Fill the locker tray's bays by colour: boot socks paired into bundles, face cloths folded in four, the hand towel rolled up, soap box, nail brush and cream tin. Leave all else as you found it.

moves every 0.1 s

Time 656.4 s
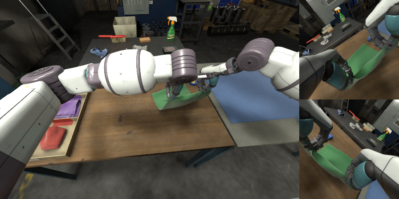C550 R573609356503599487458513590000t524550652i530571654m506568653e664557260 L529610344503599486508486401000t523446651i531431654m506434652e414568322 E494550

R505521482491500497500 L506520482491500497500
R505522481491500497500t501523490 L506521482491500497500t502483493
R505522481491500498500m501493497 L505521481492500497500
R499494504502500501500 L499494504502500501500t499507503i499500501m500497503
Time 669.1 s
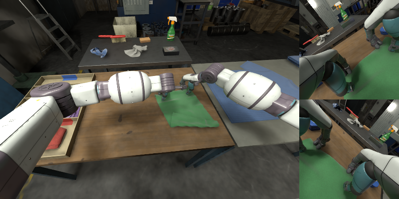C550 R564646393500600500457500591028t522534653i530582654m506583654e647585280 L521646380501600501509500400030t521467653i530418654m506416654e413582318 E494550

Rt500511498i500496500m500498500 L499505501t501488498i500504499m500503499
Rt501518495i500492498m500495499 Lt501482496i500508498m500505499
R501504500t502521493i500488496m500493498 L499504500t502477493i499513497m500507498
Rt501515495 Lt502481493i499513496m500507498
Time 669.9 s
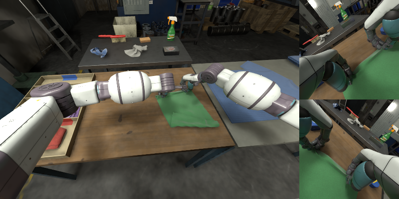C550 R564647393500600500457500590000t523554649i529574653m506574652e647585280 L521646380501600501509500400002t523447649i530426653m506425653e413582317 E494550

R502504501t502513495i500487496m500495499 Lt501485494i499514495m500506498
Lm500506498
Rt501514494i500486496 Li500515495
Rm500496499
Lm501506498
Rt501516494i499486495m500496499 Lt501484494
hold
Li499515495m500506498
R501504500t501516493i499485495m500496499 L500504500t501484493i499516495
Lt501483493m500507498
hold
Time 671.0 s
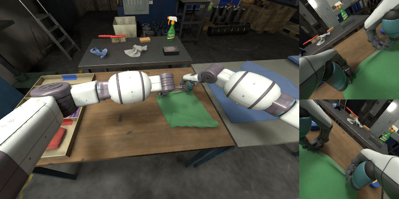C550 R564646393500600500457500591000t523554650i530574654m506571652e647585280 L521646380501600501509500400001t523448650i530426654m506427653e413582318 E494550

Rt501517493i499484495m501495499 Li499516494
R502504500 Lt501482493i499517494
Lm500507497
R502502500t502519492i500483494m500495498 L499502500
R502499500 L499500500t501481492
R501495500 L499496500499500501500
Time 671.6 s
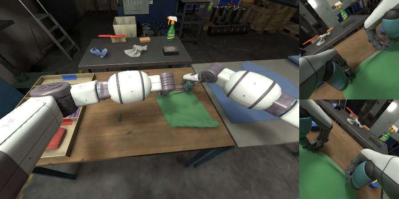C550 R564646393500600500457500591000t523554650i531573654m506569652e647584280 L521646380501600500509500400000t523448651i530426654m505427653e413582317 E494550

R501491500m500495498 L498492499
R502489500 L499489499
R502488500 L499489500
R501488499t502520492 L500489501
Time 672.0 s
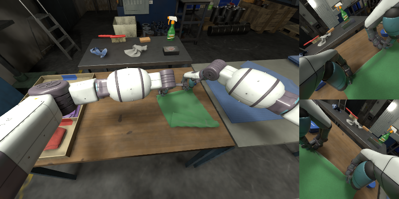C550 R564641393500600500458500591000t523554650i531572654m506569652e647583280 L521641379500600500509500400000t523448651i529426654m505428653e413580318 E494550

R501488499 L500489501
R502489500 L501489500e500491503
R502489501i498482493m500495498 L500489499499501501500
R501490501 L500490499
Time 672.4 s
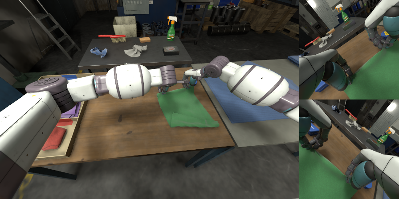C551 R565637393500600500458500591000t522554651i530573654m506569653e648581280 L521637380499600499508499400000t523448651i529426654m505428653e412577319 E494550

R500492500t502520491i499482493 L499493499
R500496500500501500500m501495498
hold
hold
hold
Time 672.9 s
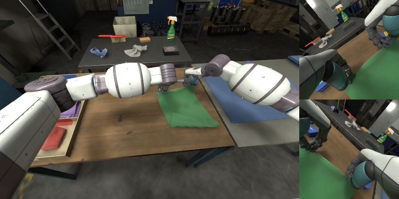C551 R565635393500600500458500591000t523554651i530573654m506569653e648581280 L521636379499600499508499400000t523448651i529426654m505428653e412576319 E494550

R500491500 L501490501501500500500
R500480500501499500500 L501479501
R499466500502499500500 L501466502502500500500e499483505
R497459499503500501500 L501460503503499500500e499479506
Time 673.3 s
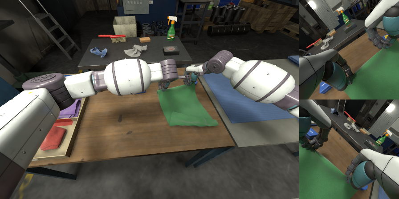C551 R565628392500600501458499591000t523554651i530573654m506569653e649578280 L521628380499600500508500400000t523448651i529426654m505428653e412573320 E494550

R496453499503500501500 L501454504503499500500e500476507
R497454499502500501500 L501453504503500500500e501476507
R498452503503500501500 L500451507503500501500e501474507
R498451507503500501500 L499450510503500501500e502473507
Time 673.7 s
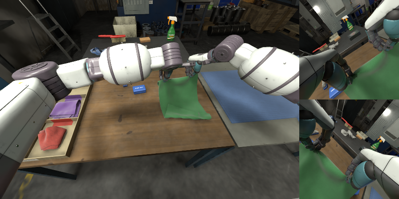C550 R564609393499600505458495591000t523554651i530573654m506569653e651573281 L521609382499600505509505401000t523448651i529426654m505428653e412563323 E494550

R498449510503500501500 L497448512503500501500i500518493e502471506
R497450512503500501500 L495448514504500501500e501471505
R497451514503500501500 L494449513504500501500e500471504
R497453515503500500500 L494452513503500501500e500474503
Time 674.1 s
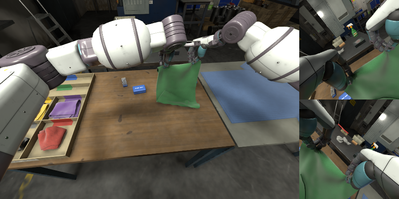C550 R563589398497599510458490590000t523554651i530573654m506569653e649568286 L520588387498599510509510401000t523448651i530426654m505428653e412552325 E494550

R496452518503500500500 L494452515503500501500e501473503
R495451520503500501500e487486522 L494450519503500501500e502472502
R494453522503500501500 L494451520503500501500e503472502
R495454522503500500500 L494452519503500501500e504473502
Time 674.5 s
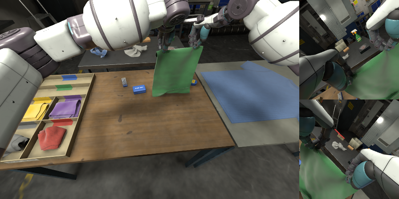C551 R561569406496599514458486590000t523554651i530573654m506569653e643563295 L517569395497599514509514401000t523448651i530426654m505428653e413541326 E494550

R495462517503500500500 L496460515e504478501
R497467511 L498468511502500501500e504483501
R498475505 L500476506502500500500e503487500
R500487499 L501489500
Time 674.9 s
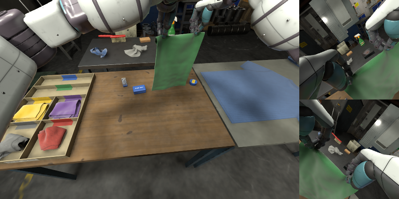C551 R559556411496599516458484589000t523554651i530573654m506569653e639559302 L516555399496599516508517402000t523448651i530426654m505428653e415533326 E494550

R502499492500500500500 L503501493499500499500
R503514484498500500500 L505515484498500499500
R505524478497500499500 L507524477497500499500
R507526475497500499500 L507526474497500500500
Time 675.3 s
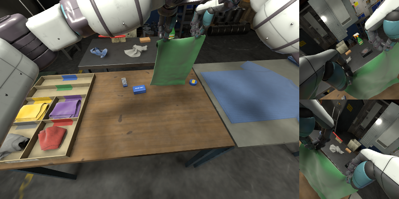C551 R560560405497599514458486590000t523554651i530573654m506569653e642560298 L518559394497599514509515401000t523448651i530426654m505428653e414536326 E494550

R509530471496500499500 L507531470496500500500e497515500
R511533467496500499500e522504471 L507533468496500499500e497516499
R511535466496500499500e523502468 L508535467496500499500e498519499
R511534466496500500500e522499467 L509534467496500499500e501520499
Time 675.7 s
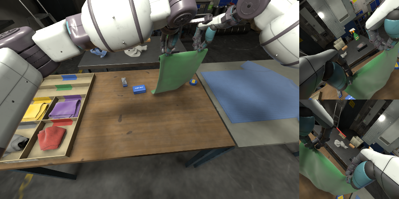C551 R564572393498599510458490590000t523554651i530573654m506569653e650561286 L521572381498599510509510401000t523448651i530426654m505428653e413543326 E494550

R509536466495500500500e519500469 L510537468496500500500e503522499
R507536466495500499500e517498471 L511537469495500499500e505523499
R507536467495499499500 L511536469495500499500e505523499
R508537468495499499500 L509537467495500499500e504524498
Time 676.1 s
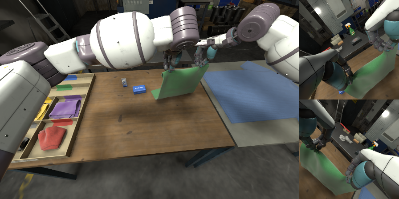C551 R567587379499600504458496591000t523554651i530573654m506569653e658561274 L525587368500600504509504400000t523448651i530426654m505428653e414552325 E494550

R510536468495500499500 L508536466495500499500m501506498e504524498
R510535467495500499500 L508534466495500499500e504523497
R510536467495500499500 L507535465495500499500t501480492e504525496
R510533469495500499500 L507534466495500499500m500506497e504524496
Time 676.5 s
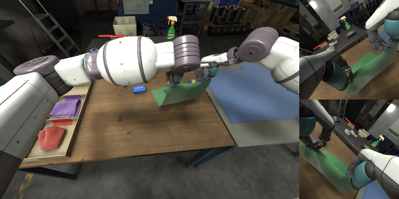C551 R571601365501600498458502591000t523554651i530573654m506569653e664558262 L528601354501600498509498400000t524448651i530426654m506428653e415562324 E494550

R509534469493500498500 L508535468493500499500e505526495
R507534469491500498500 L510535470491500498500m500507497e506527495
R508532470489500497500 L510533473489500497500e505526493
R509534470487500497500 L508534474487500497500e503528492
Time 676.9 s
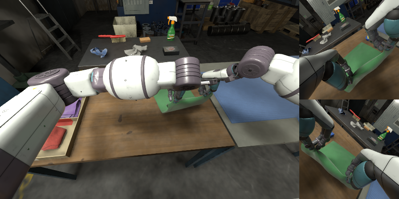C550 R575615352504599487458514590000t523554651i530572654m506568653e666555256 L532615341504599487509486401000t524448651i530426654m505429653e417573322 E494550

R509531473487500497500m500495498 L507531476487500497500e501527491
R508531475486500496500 L507532476487500496500e500527490
R507529477486500496500 L507530475487500496500t501479491i499518493
R506529477487500496500 L506528475487500496500
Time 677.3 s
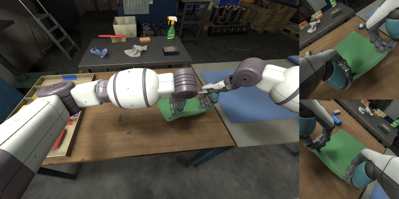C550 R578627341509595469459532586000t523554651i530572654m506568653e666556255 L535627330509595469508469405000t523448651i530427654m506430653e418584318 E494550

R504525480489500497500 L505523479489500497500
R503519485492500498500 L503517484492500498500
R501509493496500499500 L502509491
Li500518493
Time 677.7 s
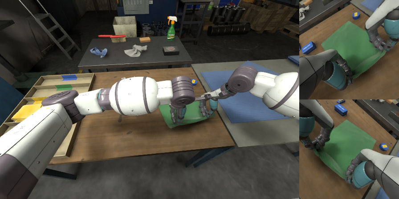C551 R580635334511590458460543581000t523554651i530572654m506568653e666559256 L537635323511590458506458410000t523448651i530427654m506430653e418591315 E494550

R500500500 L500500500499500500500
L500500500
hold
R500501500 L500501500501500500500
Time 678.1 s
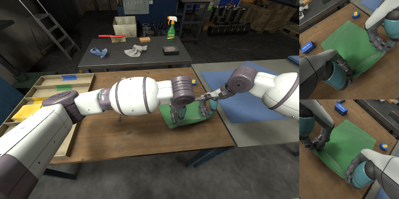C551 R580635334511590458460543581000t523554651i530572654m506568653e666559256 L537635323511590458506457410000t524448651i531427654m506430653e418591315 E494550

R499502499502500501500 L500503500503500500500
R498504499504500501500 L500505499504500501500
R498505500505500501500 L500505499505500501500
R499505501504500501500 L501505499505501501500
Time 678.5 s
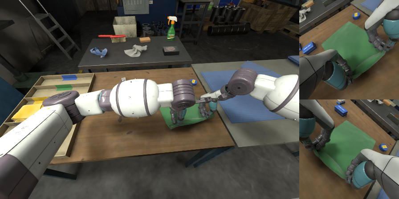C550 R579637334511592462460539583000t523554651i530572654m506568653e666558255 L537636323510592462507461408000t524448651i531427654m506430653e418591315 E494550

R499505502504500502500 L501505500505501501500
R499504501504500501500 L500504501
R499502500
L500501500501500500500
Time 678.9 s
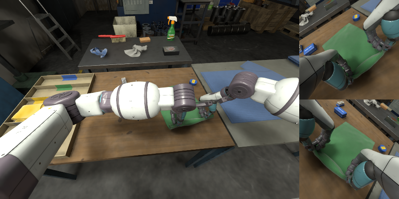C551 R579638335509594466459534585000t523554651i530572654m506568653e667557253 L537638323509594466506465406000t524448651i531427654m506430653e418591315 E494550

L500500500
hold
hold
hold
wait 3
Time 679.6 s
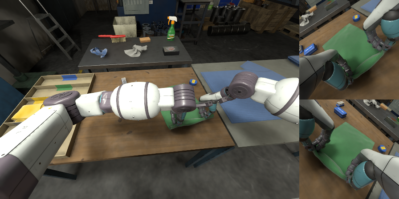C551 R579638335509594466459534585000t523554651i530572654m506568653e667557253 L537638323509594467506466406000t524448651i531427654m506430653e419591315 E494550

L500501501503500501500t500481492i499517494
L500501502506500502500t499491497i499511497m501502500e503494504
L500501502510500503500t498507501i499500500m500495501e505492505
L500502503512499503500t497509502m500497501e507493505
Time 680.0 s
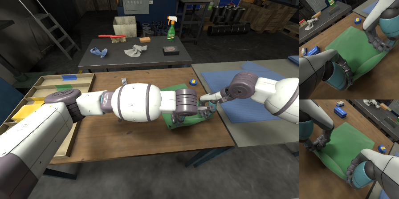C551 R579638335509594466459534585000t523554651i530572654m506568653e667558253 L537638324507597476507476403003t523451652i530427654m506428654e420590316 E494550

L500503504509499503500t497513502i500495500m500494501
L499505505t499507501i500498500m500498500
L499506505498500500500t500505500i500496500m500496500
L499508505496500499500t501500500i500499500m500499500
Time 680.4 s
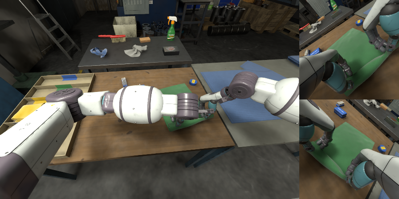C551 R579638335509594466459534585000t523554651i530572654m506568653e667557253 L536640326505598480509479403017t521461653i530424654m506423654e421589316 E494550

L499507503495500498500t500503500i500496500m500496500
L499505502t500506500i500494500m500494500
L499503501498500499500t500510500i500491500m500491500
Lt500511500i500489500m500490500
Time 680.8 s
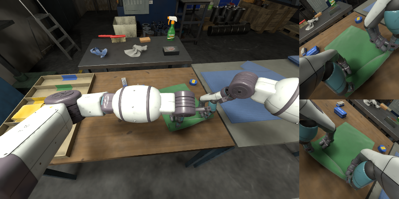C550 R579638335509594466459534585000t523554651i530572654m506568653e667557253 L536642327507597476508475403033t521469653i530416654m506415654e419590315 E494550

hold
Li500496500m500496500
hold
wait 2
L501500498502500501500t500502500i500498500m500498500
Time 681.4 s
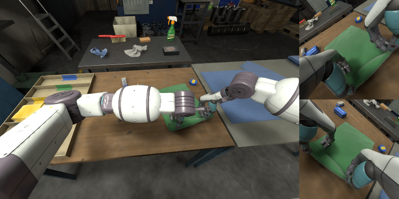C551 R579638335509594466459534585000t523554651i530572654m506568653e667557253 L536642327507597476508475403044t521474653i530410654m506410654e419591315 E494550

L502500495504501501500t500501500i500499500m500499500
L503500492507501502500t500505500i500496500m500496500
L502501491509500503500m500496500
L502503491512500503500e512497505
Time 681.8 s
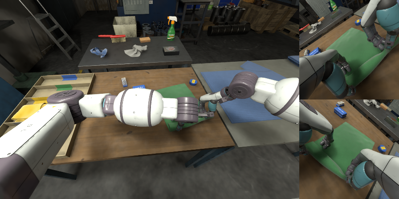C551 R579638335509594466459534585000t523554651i530572654m506568653e667557253 L537643325504599484508484402051t521478653i530406654m506406654e422591316 E494550

L502505492513500504500t500501500m500499500e512497505
L502506494511500503500e512498503
L502505496508500503500
L500504498505500502500
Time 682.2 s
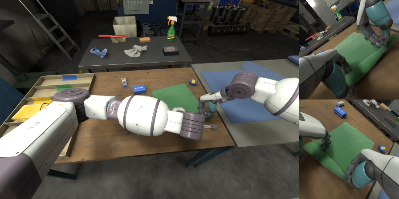C550 R579638335509594466459534585000t523554651i530572654m506568653e667557253 L537645323500600499509499400054t521479653i530405654m506405654e426590317 E494550

hold
hold
hold
Lt501497500i500503500m500503500
Lt501494500m500501500
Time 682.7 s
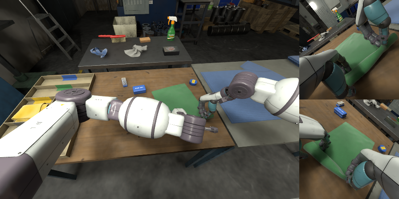C551 R579638335509594466459534585000t523554651i530572654m506568653e667557253 L537645323499600501508501400052t521478653i530406654m506406654e427590317 E494550

Lt500498500i500501500
L500500501t500497500i500502500m500503500
Lt500496500i500504500m500505500
Lm500506500
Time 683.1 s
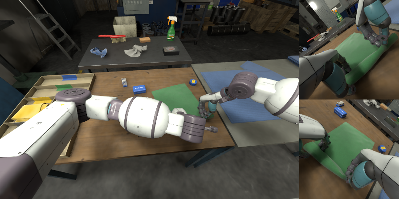C551 R579638335509594466459534585000t523554651i530572654m506568653e667557253 L537645323499600501508501400044t521474653i530410654m506409654e427590317 E494550

L500500500501500500500t500496500i500504500m500505500
L501500500t500496500i500504500m500505500
Lt500496500i500504500m500505500
L500500500t500496500i500505500m500505500
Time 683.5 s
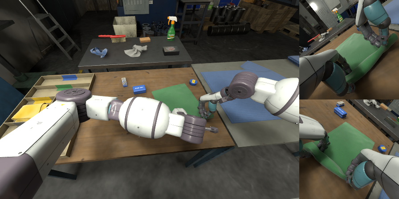C550 R579638335509594466459534585000t523554651i530572654m506568653e667557253 L537645323499600502508502400033t522469653i530415654m506416654e427590317 E494550

Lt500495500i500504500m500505500
L500499500501500500500t500494500i500505500m500505500
Li500504500m500505500
L500499500t500495500i500505500m500505500
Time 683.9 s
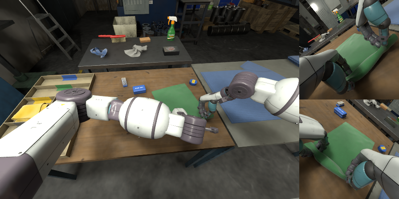C551 R579638335509594466459534585000t523554651i530572654m506568653e667557253 L537645323499600503508503400021t522463654i530420654m506422654e427590317 E494550

L500499500501500501500t500495500i500504500m500505500
Lt499495500i500505500m500505500
L500500499t499494500i500505500m500505500
L499500500501500500500t500493499i500505500m500505500
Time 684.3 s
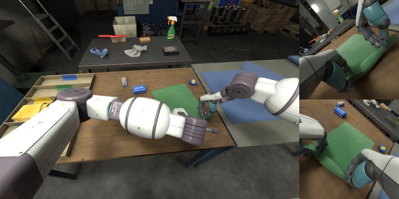C551 R579638335509594466459534585000t523554651i530572654m506568653e667557253 L537645323499600504508504400013t521459654i530424655m506428655e428590318 E494550

Lt500492499i500507500m500505500
L500499500t500497499i500508499m500506500
Li500504499m500507499
Lm500507499
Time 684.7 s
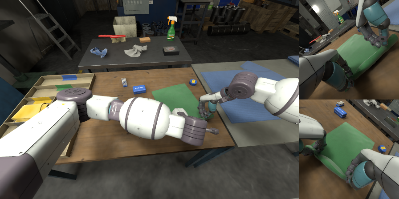C551 R579638335509594466459534585000t523554651i530572654m506568653e667557253 L537644323499600505508505400007t522458654i530429655m506433656e428589318 E494550

Lt500496499i500503499m500505499
Lt501485496i499511497m501504497
Lt502474491i499517494m501507495
Lt503468488i499520492m501510494
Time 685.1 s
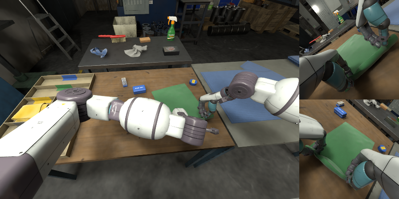C551 R579638335509594466459534585000t523554651i530572654m506568653e667557253 L537644323499600505508505400004t521457654i530431655m506433655e428589318 E494550

hold
hold
R500500501499500500500 L500500501497500499500
R500501503498500500500 L500500502494500498500
R499502505497500499500 L499499504490500497500
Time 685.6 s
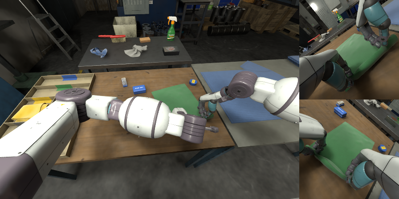C550 R579638335509593465459535584000t523554651i530572654m506568653e666558254 L537644323500600501508501400003t521456654i530432655m505433655e426590317 E494550

R498502505496500499500 L499498504487500496500i499519492
R498502506495500499500 L498498505485500496500e487501497
R499502506495500499500 L498498504485500496500e488501497
R498502506495500499500 L499498505485500496500m501512495e489502496
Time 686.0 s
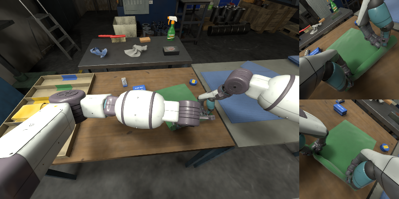C551 R578639337510591460460541582000t523554651i530572654m506568653e664562258 L537643324505598482508482402003t521456654i528433654m505433655e422591316 E494550

R499501506495500498500 L499499505485500496500e489504495
R498502506495500498500 L499499505485500495500t504469488e490504495
R499502507496500498500 L498499504486500496500
R499501506497500499500 L498499504488500496500
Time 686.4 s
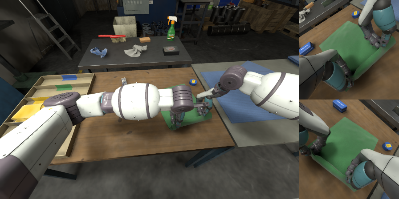C551 R578639339512588454461547579000t523554651i530572654m506568653e662566263 L537643325510592462506462408003t521457654i528433654m505434655e418592314 E494550

R500501504497500499500m500495498 L499499502491500497500
hold
Ri499482493
R500500500 Li501518492
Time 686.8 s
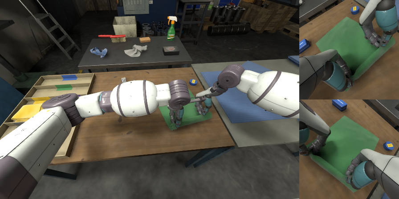C551 R578640340513586451461550578000t523554651i530572654m506568653e660568265 L537642325512589455505454411003t521457654i528433654m505435655e417593313 E494550

Rt502521491
L500500500499500500500
hold
hold
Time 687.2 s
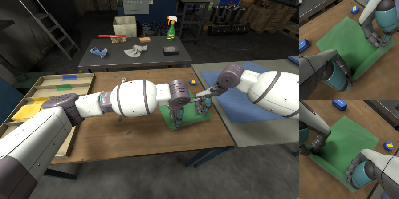C551 R578640340513586451461549578000t523554651i530572654m506568653e660568265 L537642325512588454505454412003t521457654i527433654m505435655e417593313 E494550

R500501501499500500500 L499501501499499500500
R500503502498500500500 L499501502497499499500
R499505504497500499500 L498501504495500499500
R498505506496500499500 L497501506494500498500
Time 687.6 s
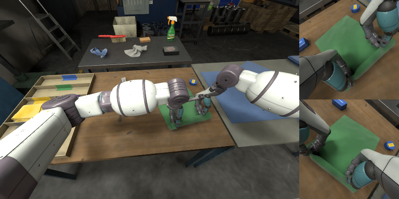C550 R577641341513585449462551577000t523554651i530572654m506568653e659569266 L537643326513587452505451413003t521457654i527434654m505435655e417594313 E494550

R498504507496500499500 L497501506494500498500
R498504507496500499500 L497501506494500498500
R498504506495500498500 L498500506494500498500
R498505506495500498500 L498500506494499499500
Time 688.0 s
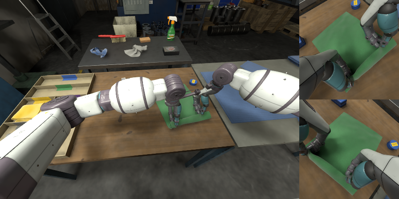C550 R577642343514582444463557573000t523554651i530572654m506568653e656573271 L536643328515582444504443418003t521458654i527434654m505435655e415595312 E494550

R499505507495500498500 L497501507494499499500
R499504508496500498500 L498501507495500498500
R498503507496500499500 L498503507495500498500
R497503506495500499500 L498504506495500499500
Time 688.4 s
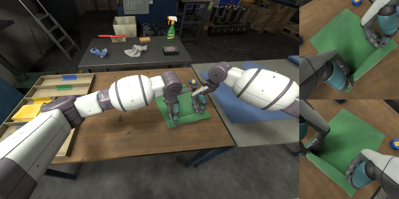C551 R576644346516578439464562570000t523554651i530572654m506568653e652576276 L535643330517577439503437422003t521458654i527434654m505435654e415595311 E494550

R498503505496499499500 L498504506496500499500
R499502505497499499500m501495498 L499503505497500499500
L499501503t504467487
L500500501
